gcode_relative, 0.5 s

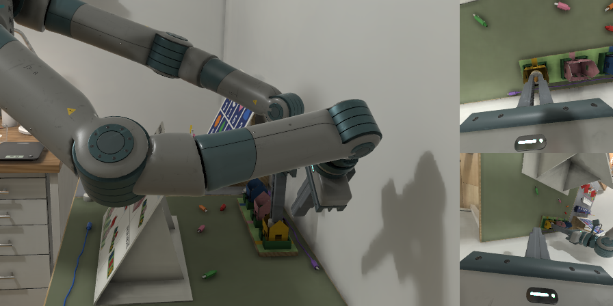R 691 -317 1021, -5 65 -76, -5 76 65, 0. L 727 -33 884, 0 0 -100, 3 100 0, 11. Base. Camera 393 -1230 1412, 17 94 -29, 99 -16 5

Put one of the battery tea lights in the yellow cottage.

T2 G91 G1 X0.2 Y-0.3 Z-22.1 A0.0 B0.0 C0.0 S9.2
